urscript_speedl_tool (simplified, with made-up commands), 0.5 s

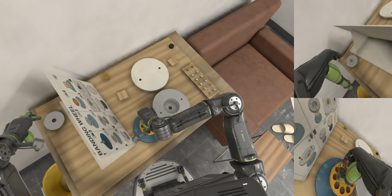R 45 838 245, -1 100 1, -46 -1 89, 11, tips 18 28 107, 18 63 108, 6 45 63, -11 43 56, -22 41 51. L -361 685 148, 1 100 0, 22 0 -98, 96, tips 15 12 123, 21 -106 124, 4 -106 125, -13 -107 122, -28 -104 102. Base. Camera 904, 7 91 41, 100 -8 0

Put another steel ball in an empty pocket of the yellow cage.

right: speedl(in_tool([-0.001, 0.001, -0.036, 0.00, 0.00, 0.00]), a=5)
right: rq_move(228)
right: set_thumb([0.000, 0.003, -0.002])
right: set_index([0.000, 0.000, 0.000])
right: set_middle([0.000, -0.002, 0.020])
right: set_ring([0.002, -0.004, 0.019])
right: set_little([0.001, -0.004, 0.016])
left: speedl(in_tool([0.000, 0.000, 0.000, 0.00, 0.00, 0.00]), a=5)
left: rq_move(0)
left: set_thumb([0.000, 0.000, 0.000])
left: set_index([0.000, 0.000, 0.000])
left: set_middle([0.000, 0.000, 0.000])
left: set_ring([0.000, 0.000, 0.000])
left: set_little([0.000, 0.000, 0.000])
set_base([0.000, 0.000, 0.000])
